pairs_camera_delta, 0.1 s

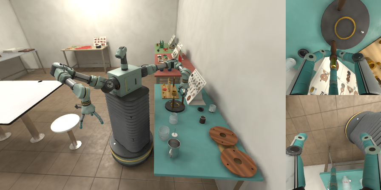R -371 189 989, 4 86 50, 68 -39 62, 142, tips 0 -82 147, 71 41 147, -71 41 147. L 416 1 1400, 4 86 50, -95 -12 29, 14, tips 0 15 146, 13 -8 146, -13 -7 146. Base. Camera 867, -4 -86 -50

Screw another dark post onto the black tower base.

R: position x=+0 y=+0 z=+0 rotation rx=+0.0 ry=+0.0 rz=-0.1 middle middle_x=+0 middle_y=+0 middle_z=+0 | L: position x=+0 y=+0 z=+1 rotation rx=+0.1 ry=+0.5 rz=+0.4 grip=-14 thumb thumb_x=+0 thumb_y=-11 thumb_z=-5 index index_x=-13 index_y=+10 index_z=-8 middle middle_x=+14 middle_y=+7 middle_z=-8 | base forward=+0 left=+0 turn_left=+0.0
